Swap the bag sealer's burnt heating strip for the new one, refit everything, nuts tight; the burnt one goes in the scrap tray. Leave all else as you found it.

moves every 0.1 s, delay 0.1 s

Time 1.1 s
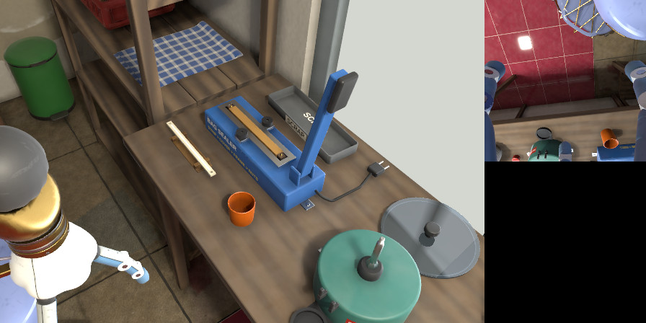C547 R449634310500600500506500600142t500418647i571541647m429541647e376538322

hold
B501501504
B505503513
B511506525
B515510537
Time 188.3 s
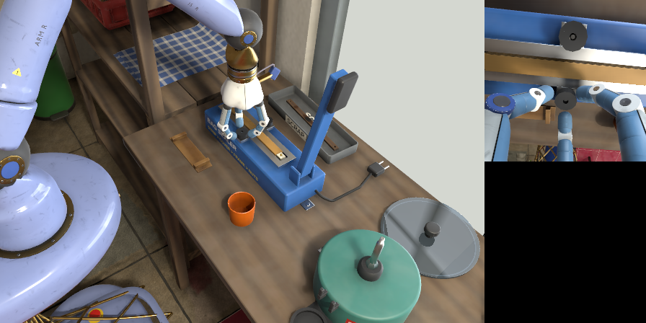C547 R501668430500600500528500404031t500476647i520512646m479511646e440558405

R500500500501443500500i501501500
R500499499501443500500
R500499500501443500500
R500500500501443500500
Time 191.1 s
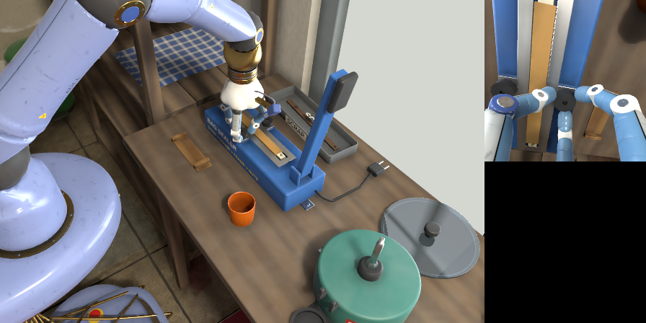C547 R501669429500600500403500474025t500480647i518510647m482510646e461561375

R500500500500544501500t500507497i491495496m509495496
R500500500500554501500t500509496i491495496m509494496
R500500500499555501500t500510496i490494495m510493495
R500500500499555501500t500511495i488493494m512492494
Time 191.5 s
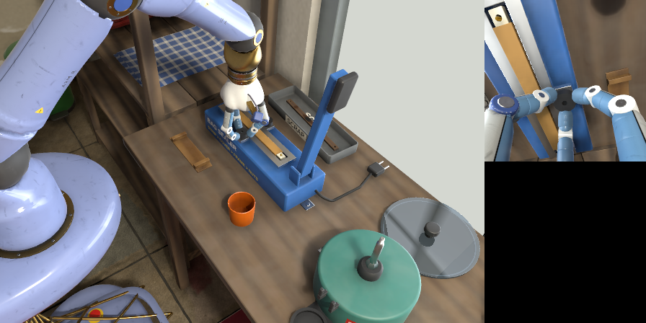C547 R501670429500600501404500529021t500481646i515509645m484510645e459559378

R500500499499555500500t500512495i487492493m514491493
R499500499499555500500t500513494i486492492m514491492
R499500499499556501500t500512494i486491492
R499500500499556501500
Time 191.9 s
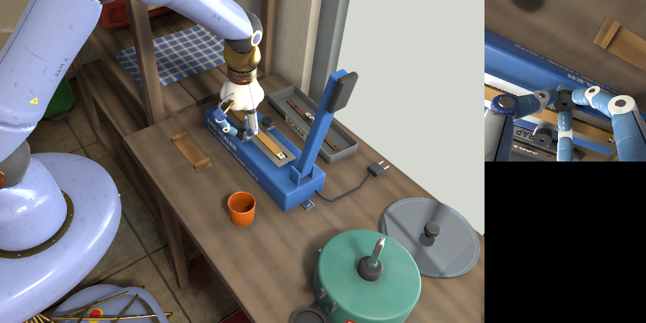C547 R501669429501600500458500591021t500481646i515509645m484510646e454558384

R499500500499555501500
R499500499499555501500
R499500499499555500500
R499500500499555500500
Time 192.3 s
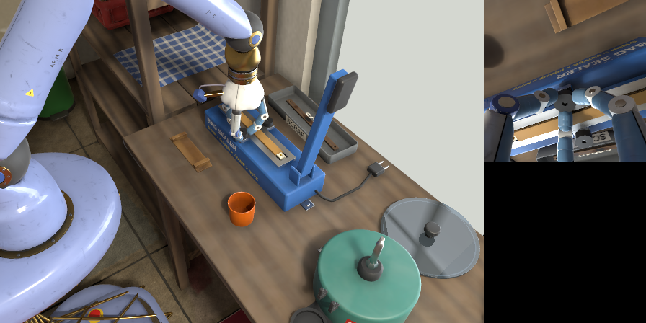C547 R501669429500600500540500592020t500482645i515509645m484510645e451557390

R499500500500556501500
R499500500500555501500
R499500500499555500500
R499500500499555500500
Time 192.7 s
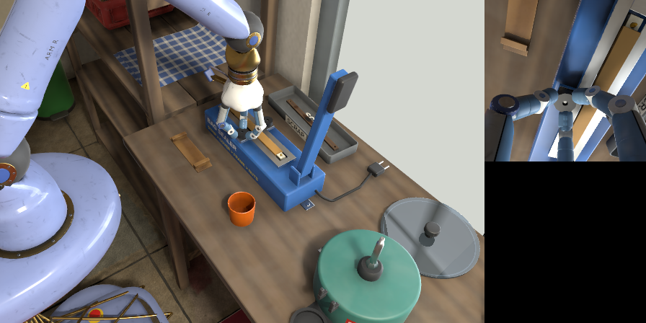C547 R501669429500600501595500531020t500482645i516509645m484510645e447557395

R499499500499555501500
R499499500499555501500m513489493
R499500500499556500500
R499500500500556500500
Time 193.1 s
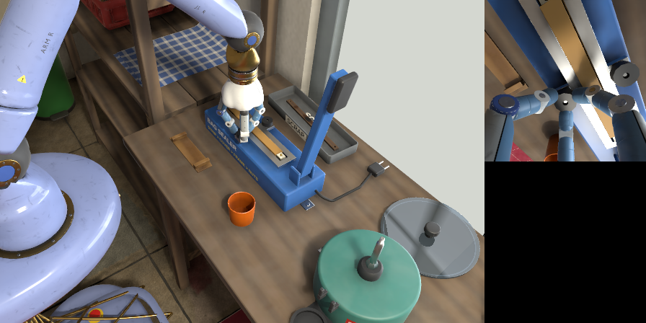C547 R501669429500600500586500450020t500482645i516508645m485510645e443558401

R499499500500555500500
R500499500499555500500i483493491m511489493
R500500501499554500500t500511495i484494492m509490494
R500499501499544500500t500508497i487497495m505492497
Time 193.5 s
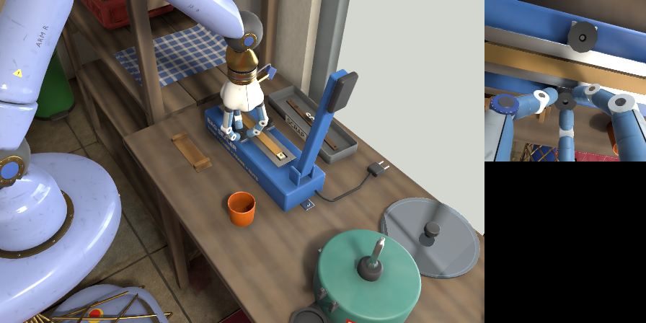C547 R501669429500600500519500402020t500481646i517507645m486510645e440559406

R500499500499533500500
R500500500500528500500t500510496i485497493m506489495
R499500500500527500500t500511495i483498492m508487493
R499500500500528500500t500511495i481499492m509484492
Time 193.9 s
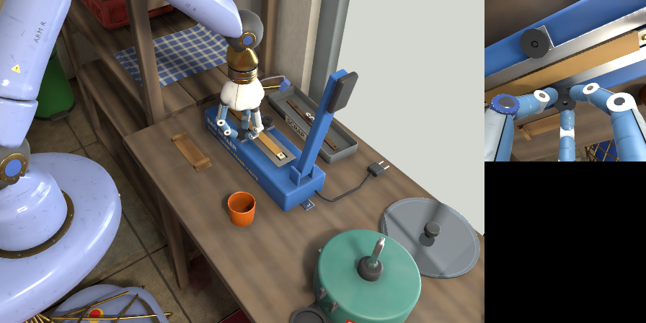C547 R501669430500600500464500407020t500482646i518504645m486512646e437561411

R499500500499528500500i480501492
R499500500499528500500m508483492
R499499500500525500500t501511495i480502492
R499499500500516500500t501511495i479503492m508482492
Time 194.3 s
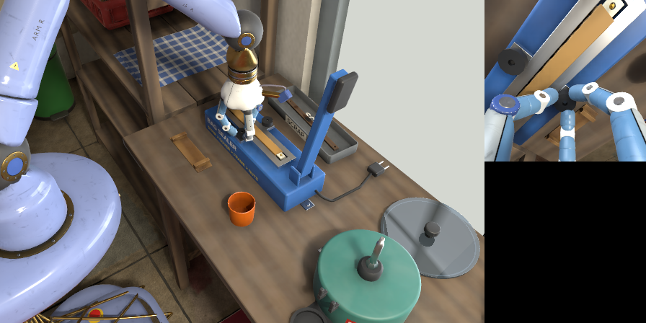C547 R501669430500600500429500430020t500482646i517504645m487512645e435562414

hold
Rt501511495i479504492m507481492
hold
Rt501508496i484500493m508488494
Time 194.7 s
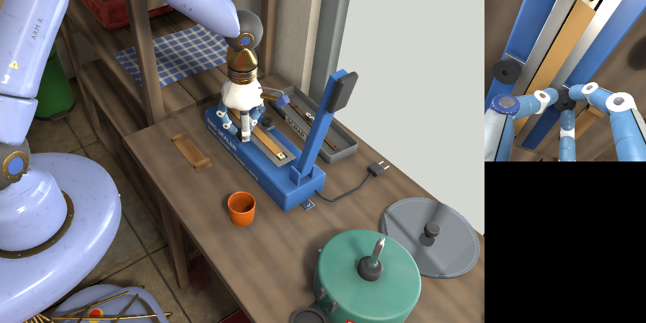C547 R501669430500600500420500440020t500482646i517504645m486512645e434563415

R499499500t500503499i495501499m502495499
R499498500t500499500i501500500m500501500
Rt500499500i501501500m499500500
R500498500t500498500i501502500m498501500
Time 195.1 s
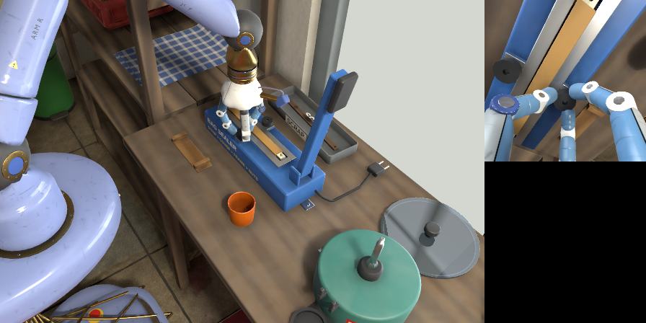C547 R501669430500600500420500440023t500480646i519503646m486513646e434562415

Rt500498500i501502500m497501500
R500498500500499500500t500497500i501503500m497501500
R501492501500490500500t500498500
R504486503500480500500i501503500m497500500
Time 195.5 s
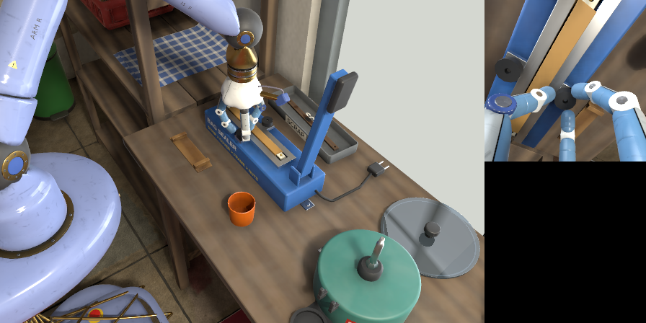C547 R501668430500600500421500438028t500478646i521506646m483514646e434562415

R512489507500474500500t500499500i501504500m497499500
R520496512500469500500i501504501m497499501
R525500516501464500500t500498501i501504501m497499501
R526500518501462500500
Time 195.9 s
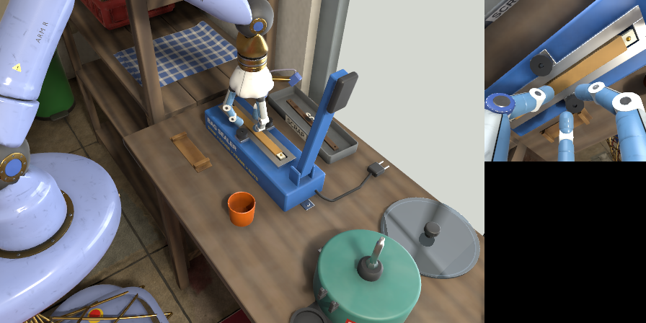C547 R507664434500600500454500411031t500476646i521510646m480513646e438563413

R522502514501468500500t500499500
R515506510501476500500i500501500
R507509505501483500500
R502510501501489499500i500501500
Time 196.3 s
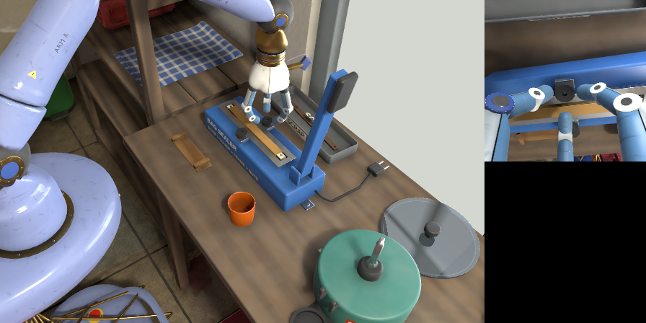C547 R515666440499600500497500400033t500475646i522512646m479512647e447569413

R500507500501495499500
R500502500
R500500500500500500500
hold
Rt500502500i498499500m503498500
R500501500t500508500i493496500m508496500
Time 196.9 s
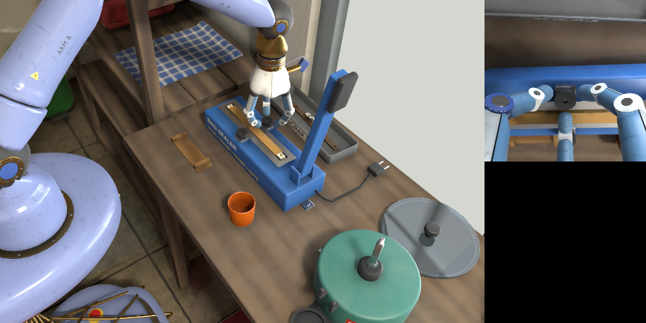C547 R516668440500600500505500400034t500475646i522512646m479512647e448570413

R501502500t500504500i497498500m503498499
Rt500504498i494496497m506496497
R500501499500502500500t500508496i489494494m511494494
R500500499500512500500t500511495i486492492m515492492
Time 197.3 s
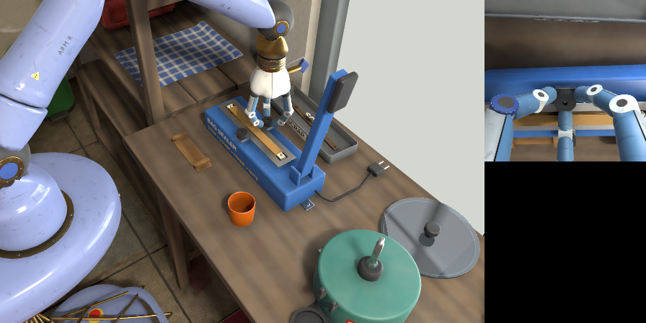C547 R516669440500600500505500400024t500480646i518510646m483510646e448570413

R500499500500522500500i487493494
R500499500500526500500t500508497i489496496m510494495
R500499500499527500500t500507497i489498495m508492495
R501499500499528500500i486498495m508490495
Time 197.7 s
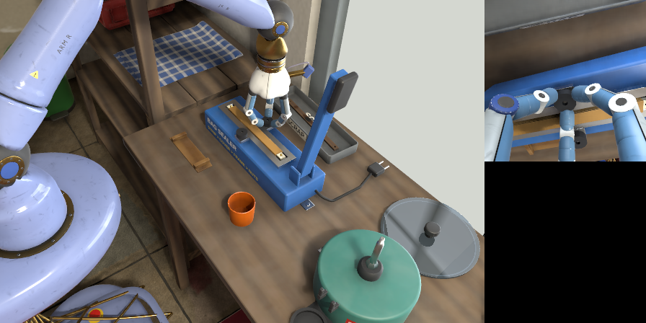C547 R516669440500600500477500403021t500482645i518507645m487511645e447571415

R500499500500528500500t500509496i484498494m509487494
R500499500500527500500t500511495i483498493m509484493
R501499500500527500500m508482492
R501499499499528500500i482498492
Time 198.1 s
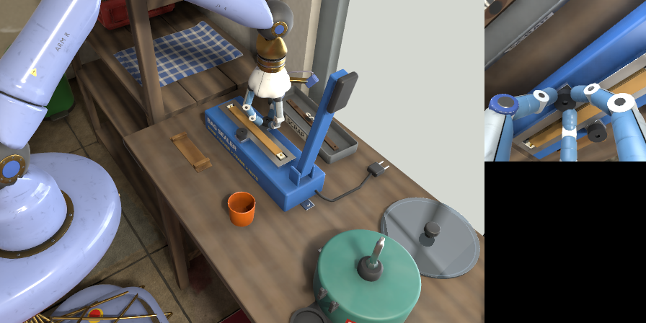C547 R516669440500600500440500420020t500481645i517506645m489513645e446573417

R501499499499528500500i482499492m507481492
R501499500500528500500
R501499500500526500500t500512494i482500492m506478491
R500499501500516500500i486502494m507476491
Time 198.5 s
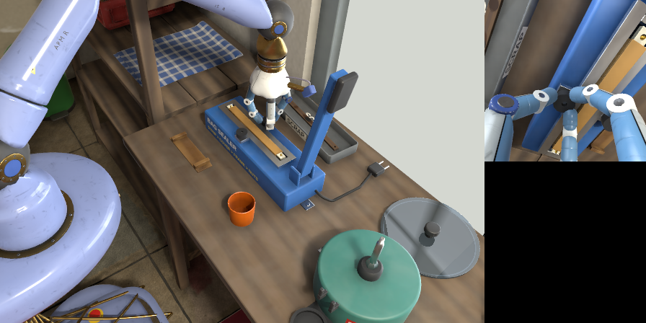C547 R516669440500600500413500451019t500481645i515505644m488514645e444574420

hold
Ri486504495
hold
Rt500509496i491500497m508483493
R500498502t500503499i496501499m503495498
Rt500499500i500501500m499500500
Rt500499500i500501500m498500500
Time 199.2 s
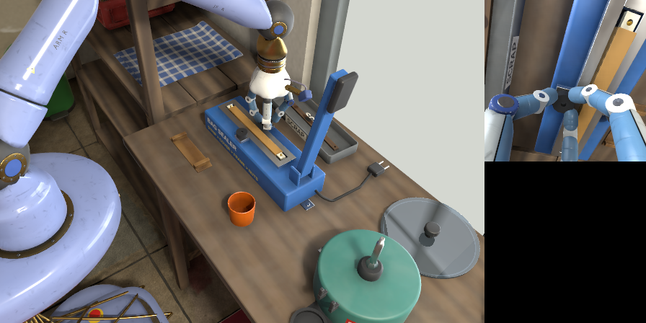C547 R516668440500600500407500464020t500481645i515504645m488516646e444575421

R500498501t500498500i501501499m497499500
Rt500497500i501502499m497500500
R500498500t500494500i505505500m493502500
R500491500i506507501m492500501
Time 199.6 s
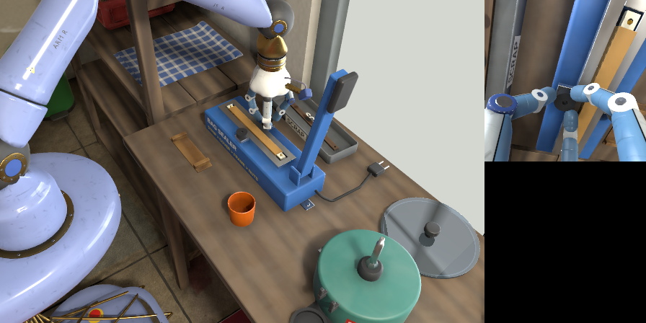C547 R516668440500600500407500464025t500479646i518506645m486516646e444575421

R500483500t500496501i506506502m492498501
R499477499t500498501
R497473498t500498501i502502501m497498500
R489469494
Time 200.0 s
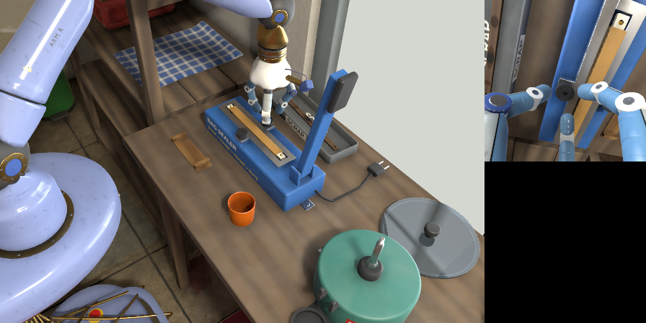C547 R516661440500600500407500464038t500473646i524512646m478515647e442572419

R481465489i500501500
R475464484i500501500e471475490
R471467481e466478493
R473472483e469482493
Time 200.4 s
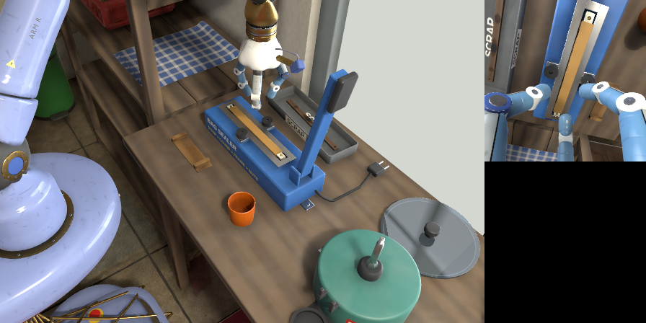C547 R508647435501600501407501464039t500472647i524513646m476514646e433562415

R477476485e475487494
R482480488e478492497
R484484490e482495499
R490490494
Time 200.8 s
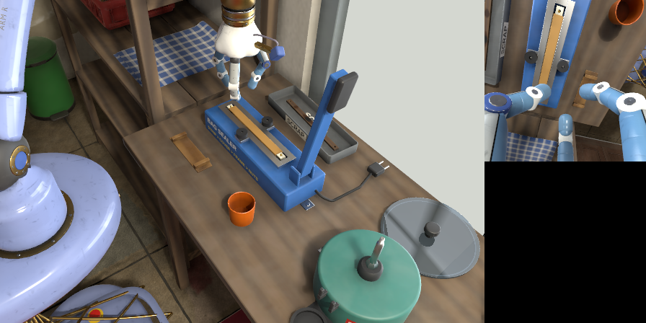C547 R498636428500600501407501464040t500472647i524514646m476514646e421555411

hold
hold
R500500500499500500500
R500500500
